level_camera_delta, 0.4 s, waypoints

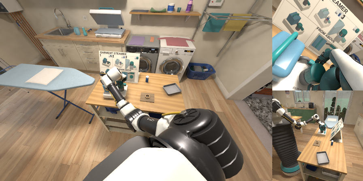R -138 563 561, -1 100 0, 14 0 99, 58, tips 16 10 125, 24 83 126, 7 83 126, -10 40 66, -21 39 60. Base. Head -38 49. Camera 696, 0 76 65, 100 0 0

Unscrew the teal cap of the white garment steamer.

R500500502499596498499t500500500i500500500m500500500r500500499l501500500 B500500500
